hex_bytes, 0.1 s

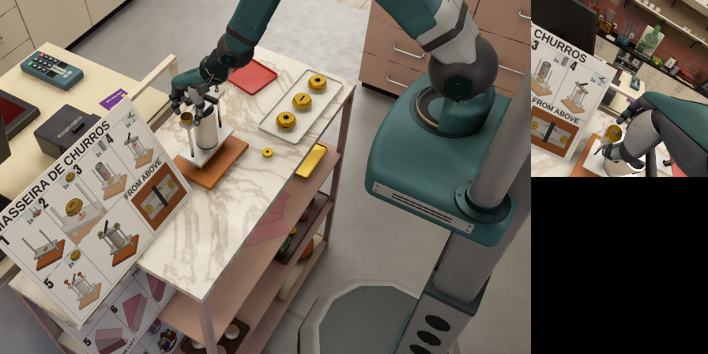R -182 918 907, -11 97 -20, -79 4 62, 27, tips 15 17 125, 15 76 126, 6 43 74. Base. Camera 1135, 0 78 62, 100 0 0

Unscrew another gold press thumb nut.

80180180F800800800BB5800800800800800800800800800800800800
